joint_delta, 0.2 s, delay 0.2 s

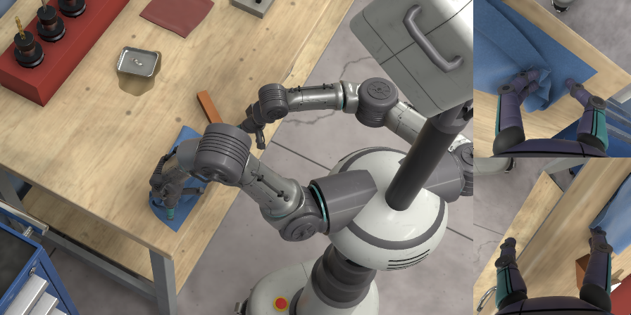R joints 81 -20 90 60 -98 -68 -10, 305 198 894, 5 36 -93, -1 93 36, 83, tips 0 -50 96, 8 49 97, -8 49 97. L joints 165 29 -51 125 -6 -22 -69, 174 395 918, 5 -2 -100, -95 31 -6, 30, tips 0 21 96, 8 -20 97, -8 -21 96. Torso joints 312. Camera -440 510 2334, 43 -18 -88, -29 -96 5

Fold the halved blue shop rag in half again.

R500498499497500499499500t500500500i500495502m500500500 L453469537487510483531501t500500500i500499500m500500500
